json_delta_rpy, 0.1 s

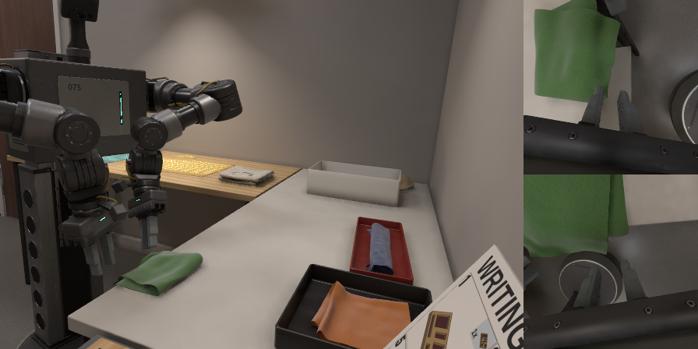R 477 -208 802, 3 14 -99, 34 -93 -12, 30. L 456 -75 800, 42 -29 -86, -89 4 -45, 22. Base. Camera 1117 -581 1161, -55 81 -22, 82 57 5

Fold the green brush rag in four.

{"right": {"position": {"x": -1.6, "y": -0.4, "z": -0.4}, "rotation": {"roll": 0.2, "pitch": -1.3, "yaw": 2.1}}, "left": {"position": {"x": -1.0, "y": 0.0, "z": -0.1}, "rotation": {"roll": 0.2, "pitch": -0.6, "yaw": -0.5}}}
